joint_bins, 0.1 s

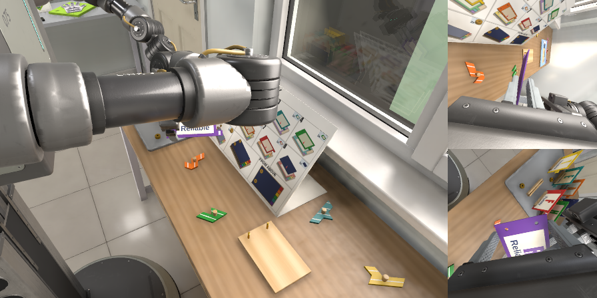R joints 80 -4 -109 107 -43 -33 -157, 377 161 191, 17 55 -82, 22 79 57, 101. L joints 61 63 -97 117 -14 6 -52, 442 186 210, 24 -82 -51, -15 -55 82, 18. Torso joints 836. Base. Camera 271 -577 730, 25 70 -67, 94 -33 0

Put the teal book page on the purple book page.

128 128 128 128 128 128 127 212 132 131 126 126 126 135 128 42 128 128 128 128
